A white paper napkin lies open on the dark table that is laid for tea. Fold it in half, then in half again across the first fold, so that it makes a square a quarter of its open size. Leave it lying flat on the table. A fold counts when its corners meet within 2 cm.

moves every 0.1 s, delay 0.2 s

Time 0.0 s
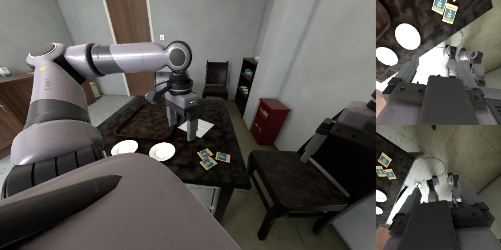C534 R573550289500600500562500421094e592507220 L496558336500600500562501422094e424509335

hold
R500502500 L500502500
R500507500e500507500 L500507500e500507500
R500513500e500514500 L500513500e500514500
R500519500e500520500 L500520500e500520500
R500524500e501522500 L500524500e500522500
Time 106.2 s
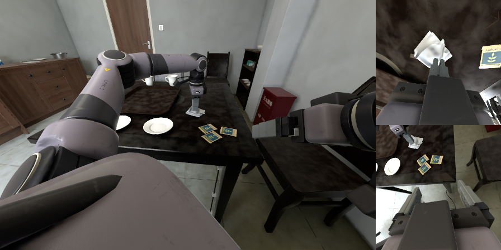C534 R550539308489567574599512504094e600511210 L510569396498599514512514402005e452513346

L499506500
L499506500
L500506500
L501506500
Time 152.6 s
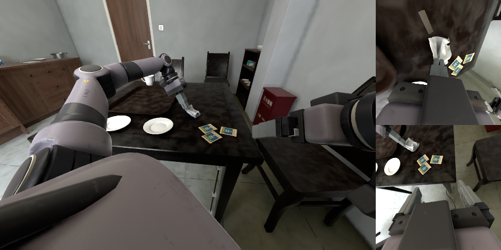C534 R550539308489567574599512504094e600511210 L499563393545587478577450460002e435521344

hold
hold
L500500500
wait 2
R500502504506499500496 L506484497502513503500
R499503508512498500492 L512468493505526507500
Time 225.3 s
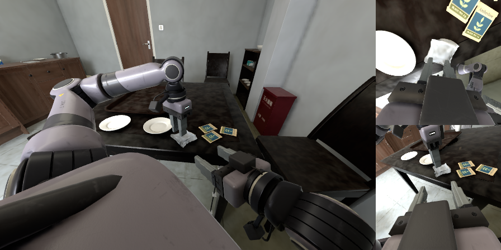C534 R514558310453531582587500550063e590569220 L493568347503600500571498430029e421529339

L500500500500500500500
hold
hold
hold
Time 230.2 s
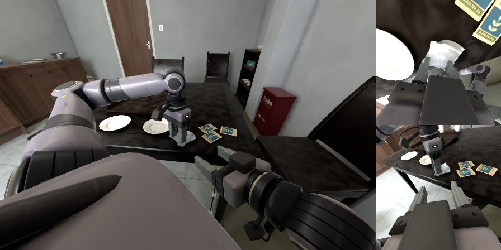C534 R514558310453531582587500550063e590569220 L492575347500600500572501431043e421531339

L503485503
L506486505
L510488509
L512492511
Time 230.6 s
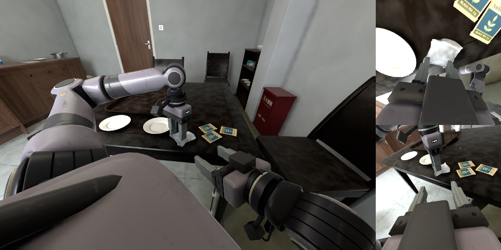C534 R514558310453531582587500550063e590568220 L492571347499600500572501431043e422529339

L512496511
L509499508
L505500505
L502500502
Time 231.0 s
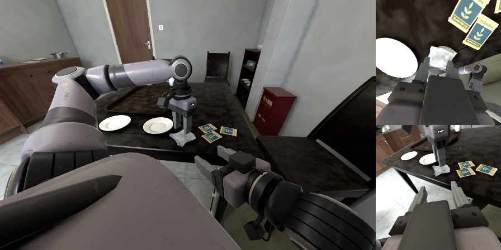C534 R514558310453531582587500550063e590568220 L497567351499600500572501431043e426521340

hold
hold
hold
L503500497505504492503
L507499495510508485507
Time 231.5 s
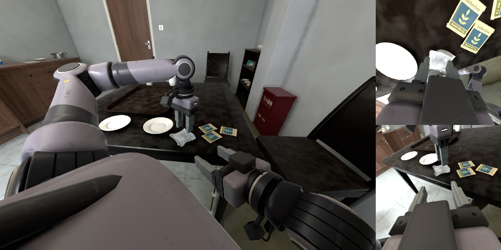C534 R514558310453531582587500550063e590569220 L498567353499600500572501431043e427520340

L508498494513510482500
L509498494513510482510
L508499494512511482500
L508499494512511482504
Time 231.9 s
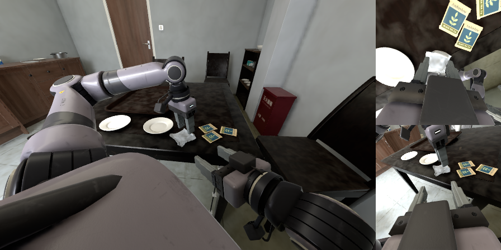C534 R514558310453531582587500550063e590569220 L500567351516598511565498424050e421529339

L508499494512510482500e487550482
L508499494512510482503
L508499494513510482500
L508499494512510483500
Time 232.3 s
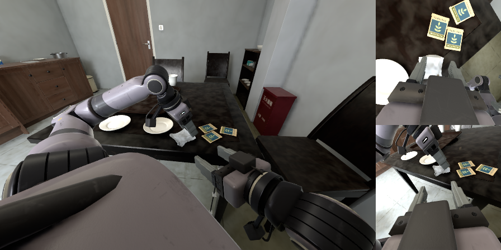C534 R514558310453531582587500550063e590568220 L503566348544587523552496415057e414550333

L505499496507506489500
hold
hold
L500501500500500500500
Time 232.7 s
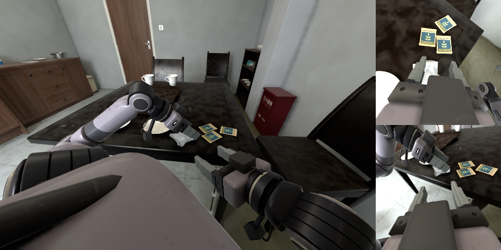C534 R514558310453531582587500550063e590568220 L506566346565571528540500408060e412568323

hold
hold
L496501503495497508495
L493501505490494515490
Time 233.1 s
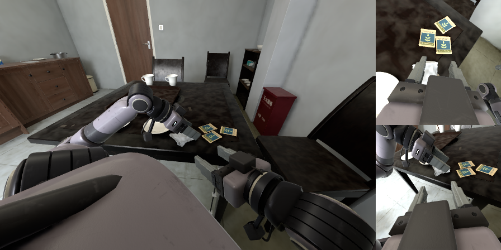C534 R514558310453531582587500550063e590568220 L506566346565570528540500408060e412569322

L492501506488492519500
L492502505488492519485
L492502506489492519500
L491501506489492518495
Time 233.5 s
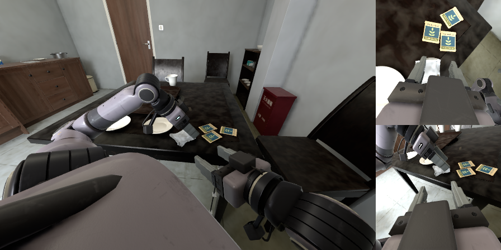C534 R514558310453531582587500550063e590569220 L504566348550583524547497412060e414556330

L491501506488492518500
L492502506488492518495
L492502506488492519500
L492501505489493517500
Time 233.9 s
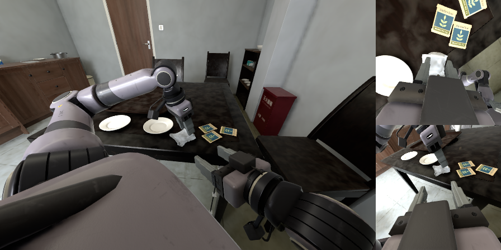C534 R514558310453531582587500550063e590569220 L501567350524596513558497418040e419535337

L495500503493495511500
hold
hold
L501504502
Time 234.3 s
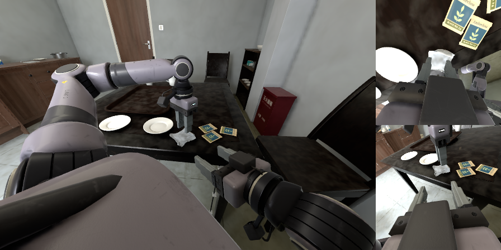C534 R514558310453531582587500550063e590569220 L498568352501600500566499425035e426520340

L503507503
L504509504
L504508503e503501502
L504508504e503501502
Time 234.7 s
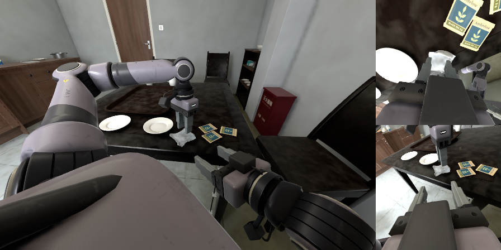C534 R514558310453531582587500550063e590568220 L498569353500600500566500425035e427519340

L504508504e504501502
L504508503
L503508503
L503507502
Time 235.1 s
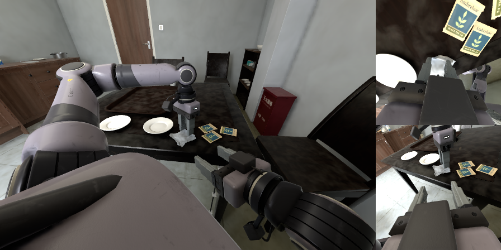C534 R514558310453531582587500550063e590569220 L500572354500600500566500425035e429519341

L502506501
L501504501
L500504501
hold
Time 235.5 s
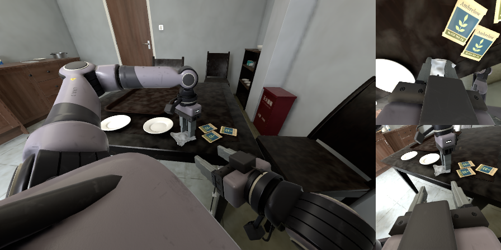C534 R514558310453531582587500550063e590568220 L501575355500600500566500425035e430519342

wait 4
L500504502
L501503503
L501503505
L502503506
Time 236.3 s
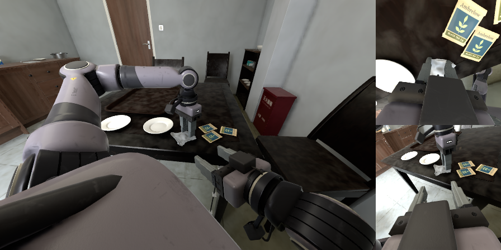C534 R514558310453531582587500550063e590568220 L501575356500600500566500425035e430519342

L502503506
L502503505
L501503505
L501503504
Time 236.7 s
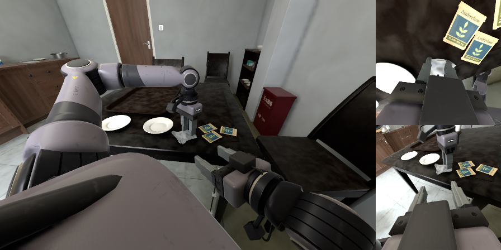C534 R514558310453531582587500550063e590568220 L502575358500600500566500425035e431518342

hold
L500503501
L500503501
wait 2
L500500501
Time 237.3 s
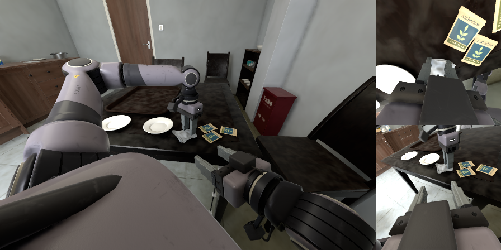C534 R514558310453531582587500550063e590568220 L503575359500600500566500425035e432517342

L500497501
L500491500
L500485500500500500515
L500482500
L500482500500500500540
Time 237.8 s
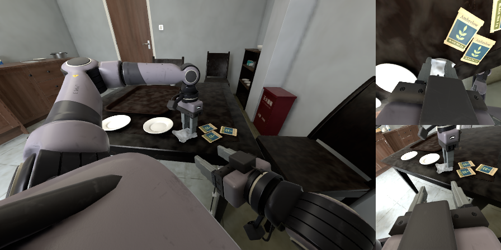C534 R514558310453531582587500550063e590568220 L503573359500600500566500425035e432517342

L500485500500500500540
L500491500500500500517
L500496500
hold
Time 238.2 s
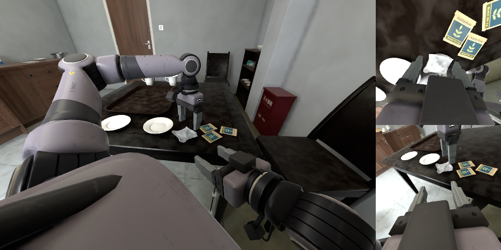C534 R514558310453531582587500550063e590568220 L503566359500600500566500425084e432514341

hold
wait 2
L501501497505502493500
L503501493511505486500
L503500491513506482500
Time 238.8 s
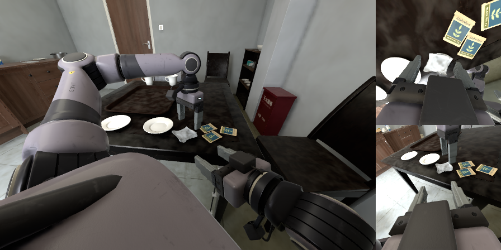C534 R514558310453531582587500550063e590568220 L503565359500600500566500425085e432514341

L505500492513505481500
L505501492513505481500
L504501492513505482500
L504500492513505483500e484555484
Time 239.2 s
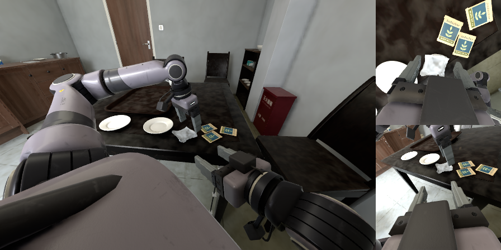C534 R514558310453531582587500550063e590568220 L504566356524596516560498420085e421529339

L504500492513505483500e486553479
L504501491512506482500e487554472
L504501492512506483500e491553469
L502501495508503489500
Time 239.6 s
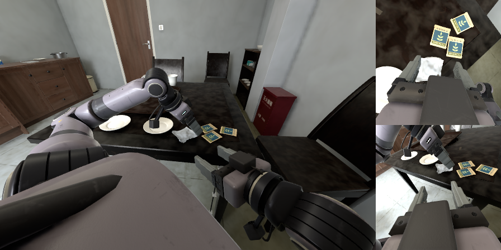C534 R514558310453531582587500550063e590568220 L506566353548582530554499416085e414552332

L501500498
hold
hold
hold
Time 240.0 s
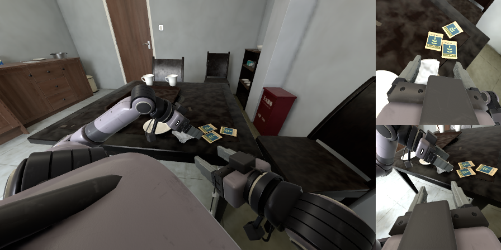C534 R514558310453531582587500550063e590569220 L507566350563569536549501413085e412567323

R510493493500500500531 L499487503496500506503
R520486487 L497474506493499511505
R525481484 L497466507492499514500
R522482485 L496467507492499514507
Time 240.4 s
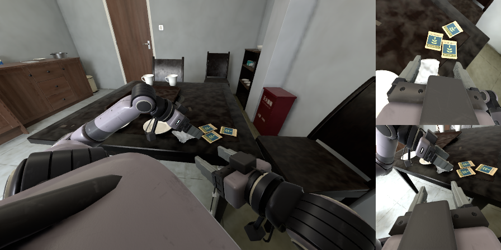C534 R516558309453531582587500550063e592568219 L507565351561572534549500413085e413564326

R523481485 L496467507492499514500
R523482485 L496468506492499513500
R524482485 L496467507492499513500
R522483485 L497468506492499512500
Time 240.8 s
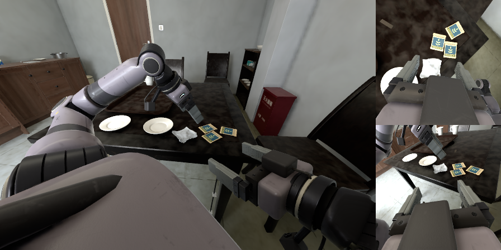C534 R526550302453531582587500550094e600562211 L505551354544586526551500414092e417538337

R514490490 L499479504495499508500
R505496497
hold
hold
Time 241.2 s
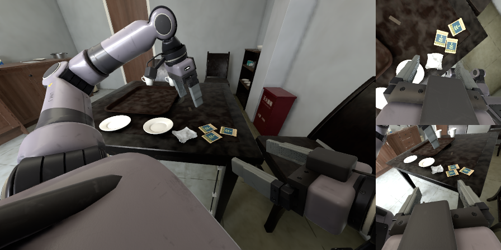C534 R534543297453531582587500550094e605556203 L504538356530594517552499415092e423518338

hold
hold
R500500500
hold
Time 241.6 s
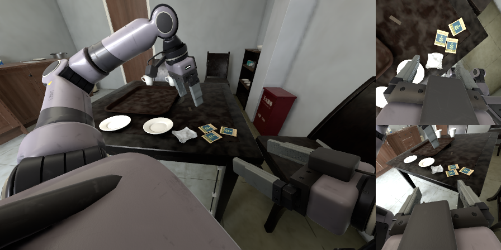C534 R534543297453531582587500550094e605556203 L504538356529594517552499415092e423518338

hold
hold
hold
hold
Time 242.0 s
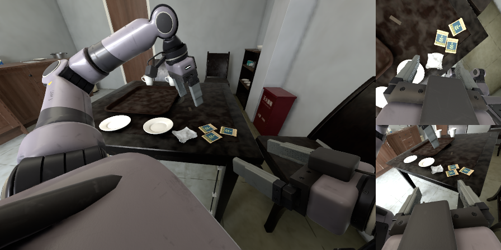C534 R534543297453531582587500550094e605556203 L504538356529594517552499415092e423518338

hold
